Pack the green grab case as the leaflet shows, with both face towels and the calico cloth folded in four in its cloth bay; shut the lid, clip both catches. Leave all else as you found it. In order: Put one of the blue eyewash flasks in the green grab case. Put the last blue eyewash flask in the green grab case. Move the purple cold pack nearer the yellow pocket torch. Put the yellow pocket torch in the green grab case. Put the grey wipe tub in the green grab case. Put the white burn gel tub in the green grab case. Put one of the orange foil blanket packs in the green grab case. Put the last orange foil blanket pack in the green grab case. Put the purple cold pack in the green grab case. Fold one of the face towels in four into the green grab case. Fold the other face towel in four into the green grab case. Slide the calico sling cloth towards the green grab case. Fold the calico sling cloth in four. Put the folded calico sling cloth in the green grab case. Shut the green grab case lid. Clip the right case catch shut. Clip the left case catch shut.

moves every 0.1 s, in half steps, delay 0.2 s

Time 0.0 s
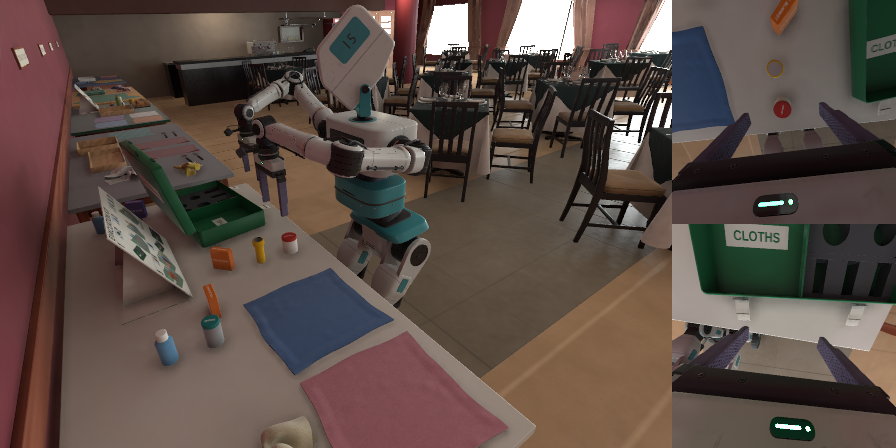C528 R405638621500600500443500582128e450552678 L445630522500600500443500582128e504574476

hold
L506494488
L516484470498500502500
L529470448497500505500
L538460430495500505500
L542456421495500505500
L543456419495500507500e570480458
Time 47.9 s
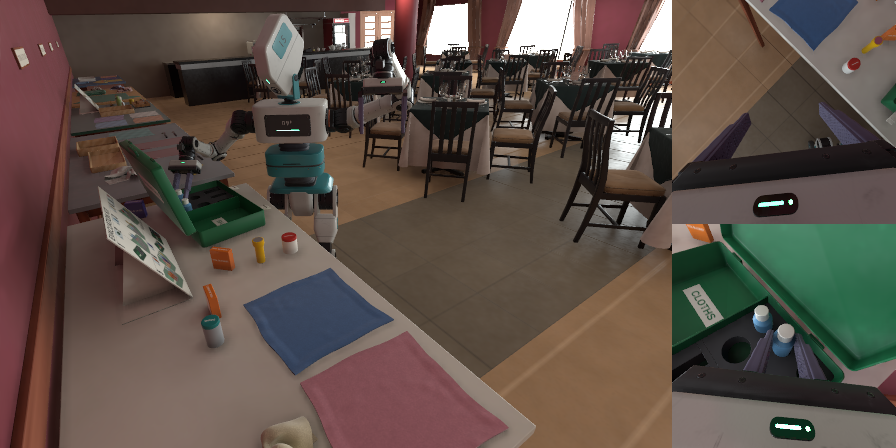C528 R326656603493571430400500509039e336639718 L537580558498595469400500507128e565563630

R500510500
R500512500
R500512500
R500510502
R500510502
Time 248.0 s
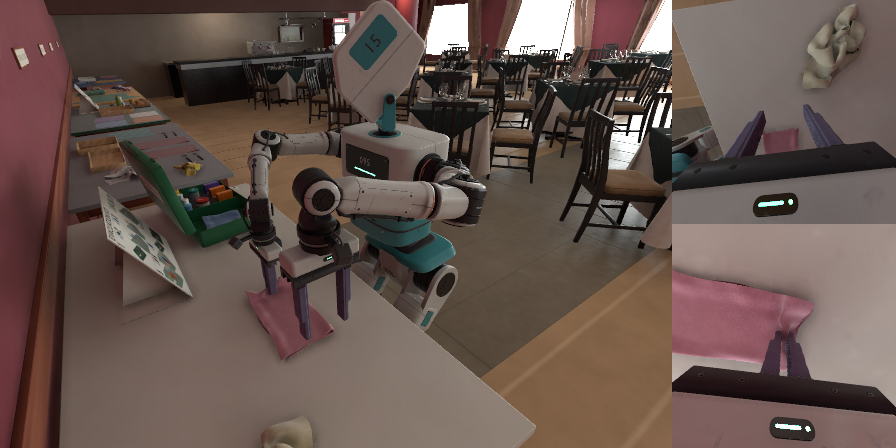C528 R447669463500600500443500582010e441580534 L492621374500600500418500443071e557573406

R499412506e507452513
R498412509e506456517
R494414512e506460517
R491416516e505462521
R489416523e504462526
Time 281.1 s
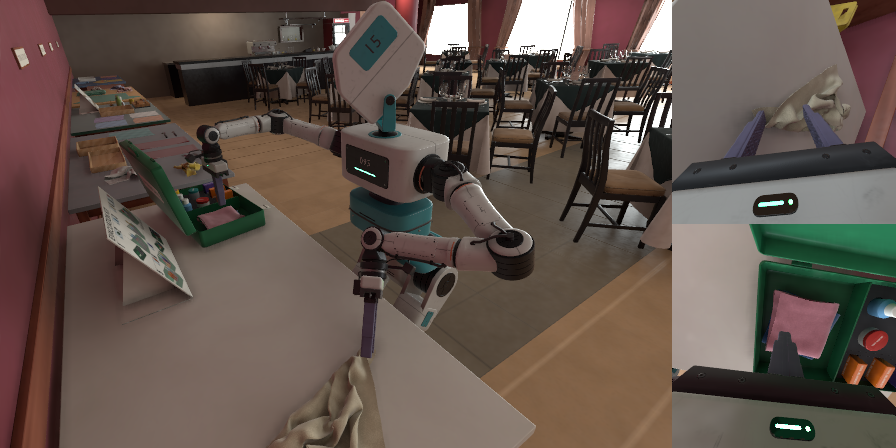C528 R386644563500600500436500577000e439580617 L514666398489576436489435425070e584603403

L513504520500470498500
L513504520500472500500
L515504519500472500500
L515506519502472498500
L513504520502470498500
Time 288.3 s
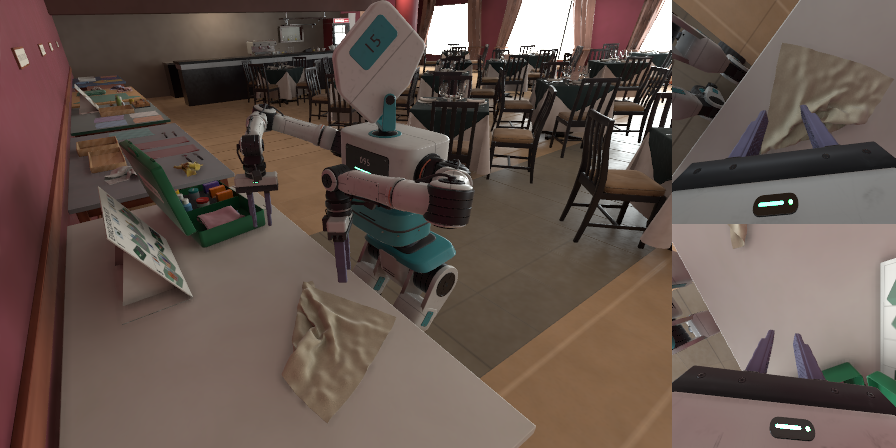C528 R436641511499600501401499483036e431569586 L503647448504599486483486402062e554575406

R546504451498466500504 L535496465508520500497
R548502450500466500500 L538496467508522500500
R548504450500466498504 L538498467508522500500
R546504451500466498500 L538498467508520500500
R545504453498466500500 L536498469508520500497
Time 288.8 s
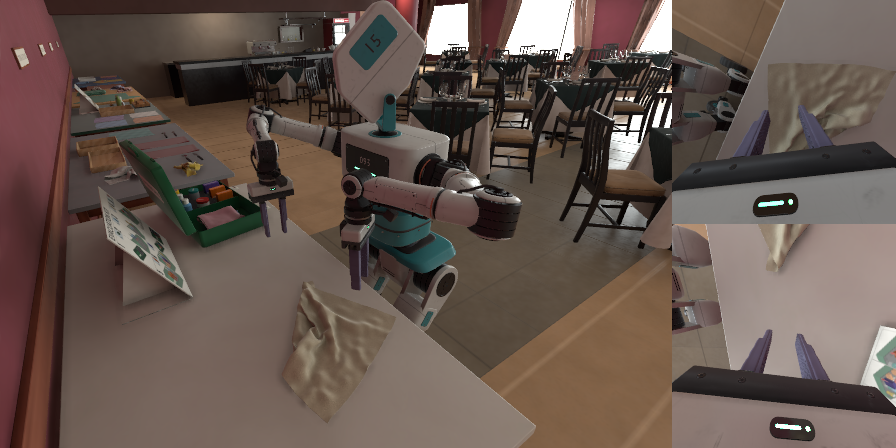C528 R449642498499600501412500453044e431568570 L513646439501600493463494407054e575580403

R537504463498474500500e513494456 L527498475508516500500
R525502474500482500500e509494469 L518498482504510499500
R511500487 L510500492502506500500
R503500497498498498503
L500500500
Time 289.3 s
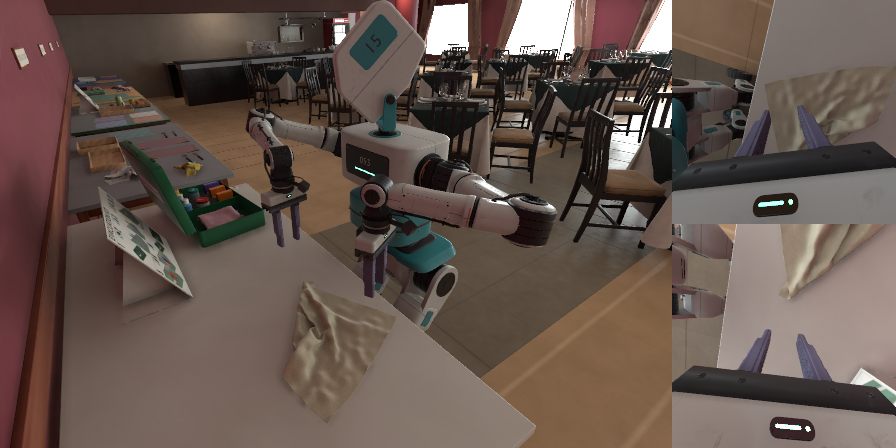C528 R460643487499600501428500431048e434568556 L521646432500600501449500414051e591584404

R500500500500500500500
hold
hold
hold
R506506488 L497496478
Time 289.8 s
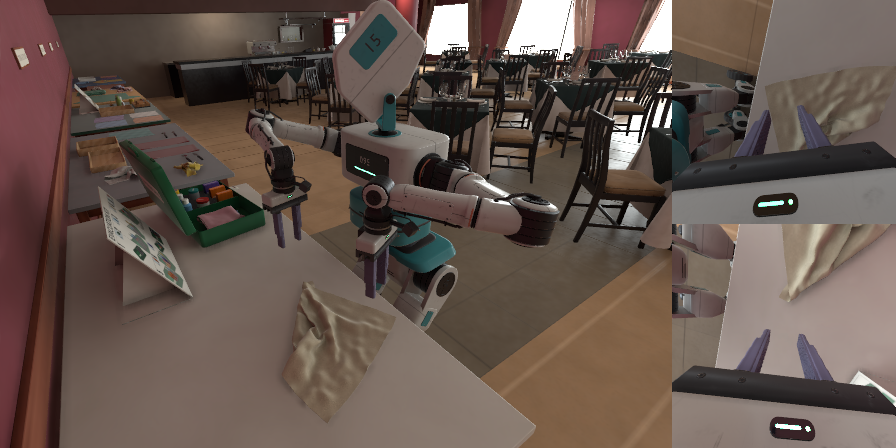C528 R460643486500600500429500430051e434568556 L521646431500600501448501415051e591584404

R513512477 L493492450
R521518467 L489488425
R526522459 L486484411
R527524455 L483482405498506500500
R527524455 L479484408498512500500e483490498
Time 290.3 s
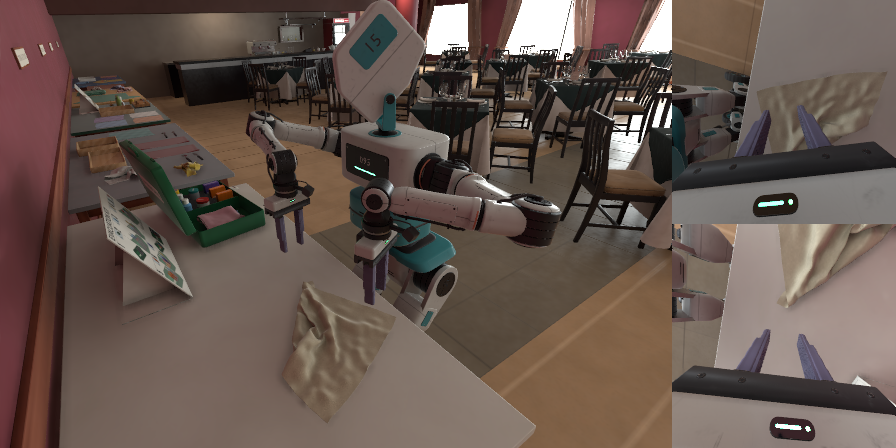C528 R463645482500600500429500430051e435569551 L520644422500600501448501415051e593585404

R527524455 L475490426498522498500
R529524457e524510454 L471494445498530500497
R529524455e527508455 L473496463498534500500
R527524455 L475498473498536500500
R527524455 L474500477498536500500
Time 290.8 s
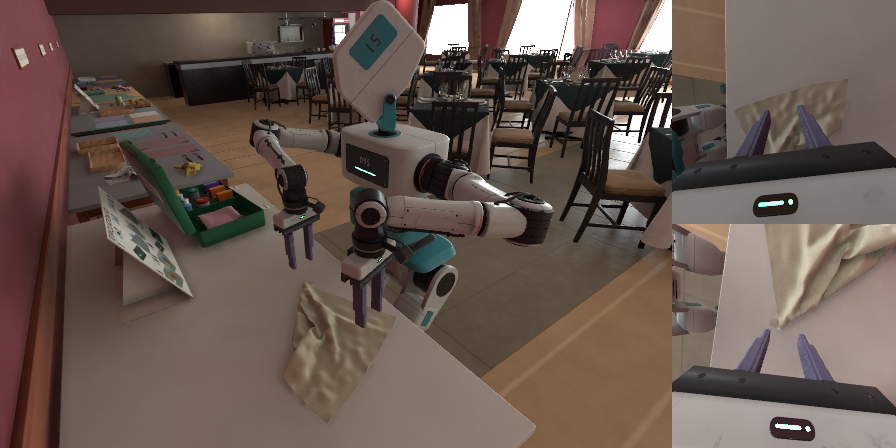C528 R471652470500600501429500430051e441573537 L514641400500600501435501424051e588583403

R527524457 L473500479498534500500
R528524459498498500500 L476500483498534500500
R525528464 L476500485498536500500
R518532471 L476500483500534500500
R512534479 L476500483500534500500
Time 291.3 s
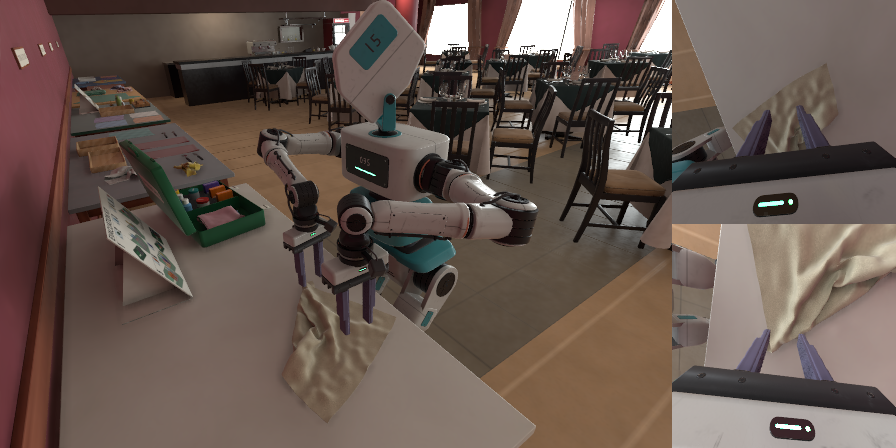C528 R478659457500600501429500430051e449578525 L507640394500600500414500450048e580583402

R507532486e511514487 L476500483500534502500
R506532492e508514490 L476498483498536502497
R505530493e505512495 L476500485498536500500
R503530495 L478500484498532500500
R501524496 L482500486500526500500
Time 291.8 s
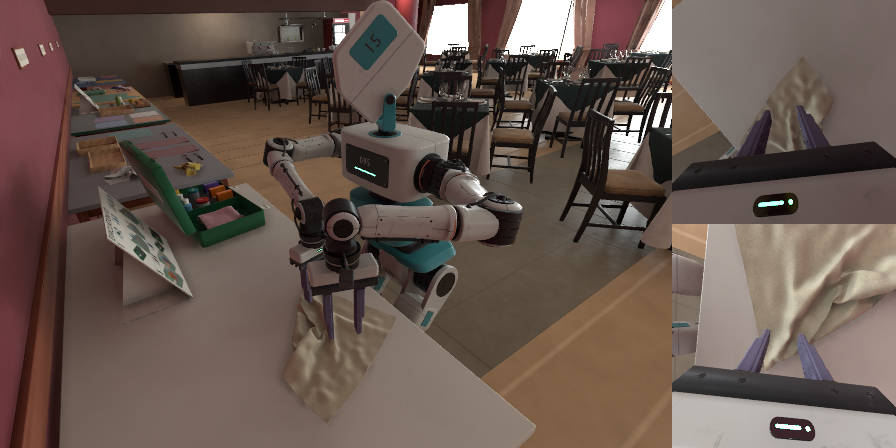C528 R482667452500600500429500429051e453584520 L500640389500600500402500481048e573582402

R502516498 L488500490500518500500
L493500497498510500500
R500502500
hold
hold
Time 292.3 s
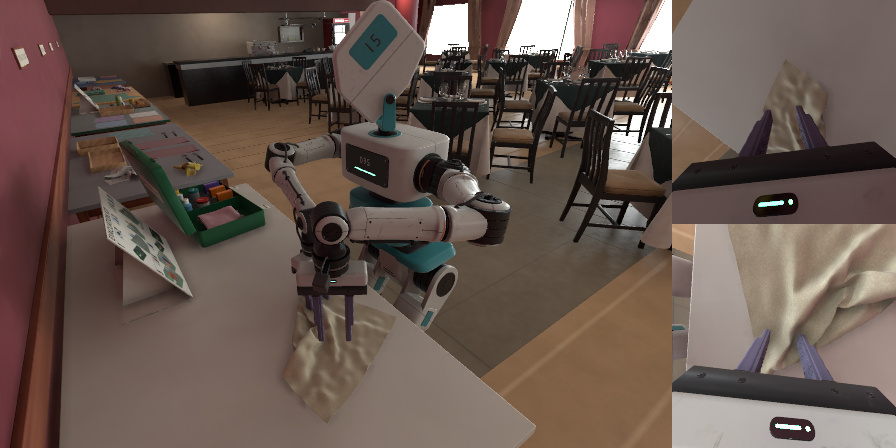C528 R482673451500600500429500429051e454586518 L496640386500600500400500503045e569582403

hold
R500502500
hold
R500502500
R500504500
hold
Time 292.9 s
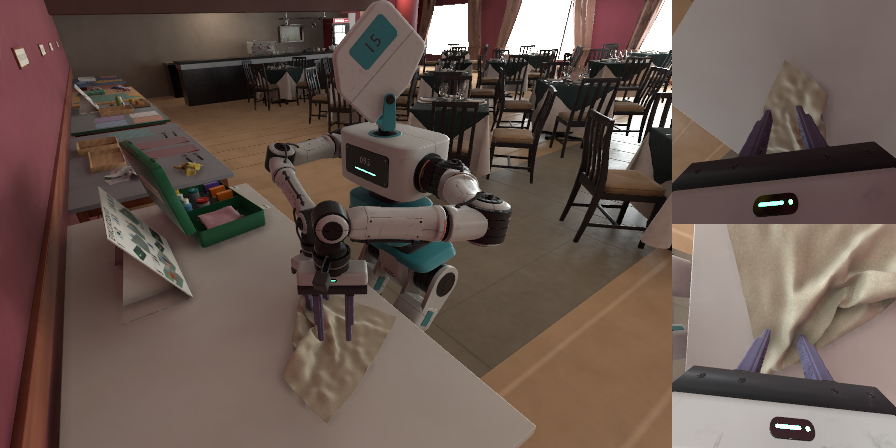C528 R482673451500600500429500429051e454587518 L496640386500600499400500503045e569582403

R500504500
R495506503500498500500
R487504507500496500500
R478504511502494500497
R471504515502492500500
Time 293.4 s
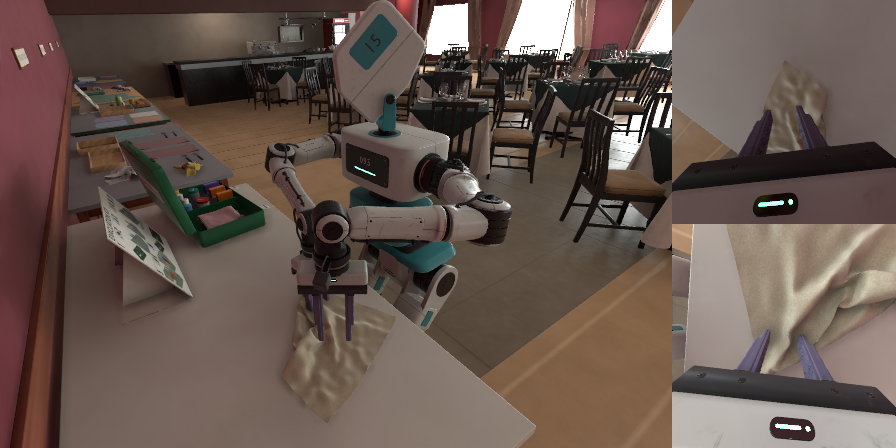C528 R482674451500600499430499429051e454587519 L496640386500600499400500503045e569582403

R464504520502490500500
R456504524500488500500
R454506525500488500500
R454506525502488500500
R454506525502488500500
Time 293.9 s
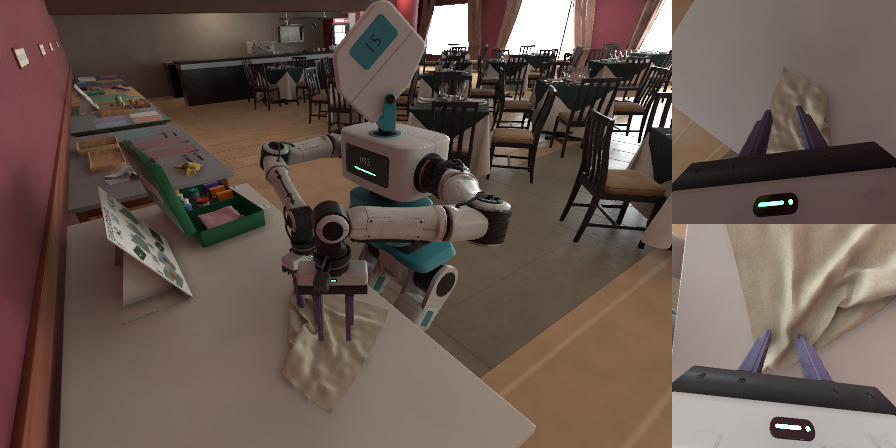C528 R474674455500600499436499423048e448587524 L496640386500600499400500503045e569582402

R454506525502486500500
R452506525502486500503
R452506525502488500500
R452506525502488502500
R453506527502488502500
